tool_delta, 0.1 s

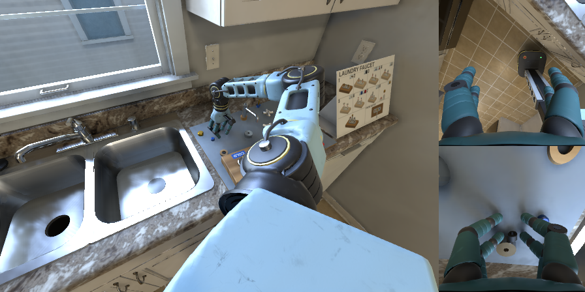R 6 539 592, 0 100 0, -81 0 -59, 28, tips 19 -22 131, 19 22 131, -19 21 131, -19 -22 131. L -411 237 -230, 0 100 0, 45 0 89, 112, tips 19 66 131, 19 -66 131, -19 -66 131, -19 66 131. Base. Head -63 47. Camera 567, 0 73 68, 100 0 0

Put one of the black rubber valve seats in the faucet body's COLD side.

R500500502500500500497t500503500i500497500m500498500r500503500 L500500500 B500500500
